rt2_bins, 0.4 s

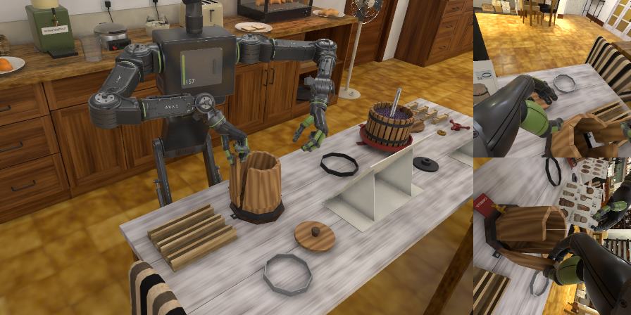R 428 1 978, 54 -10 -84, -3 99 -14, 8, tips 16 36 126, 22 59 122, 5 59 120, -10 40 66, -21 39 60. L 476 222 1031, 2 -70 -71, -98 -13 11, 35, tips 15 -22 124, 24 -72 125, 6 -71 125, -10 -40 66, -21 -39 60. Base. Camera 1362 -444 1679, -75 36 -55, 41 91 4

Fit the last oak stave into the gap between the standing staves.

0 126 141 122 128 129 131 255 128 128 128 128 128 128 128 128 128 128 128 128 128 128 128 128 128 128 128 128 128 164 128 128 128 128 128 128 128 128 128 128 128 128 128 128 128 128 128 128
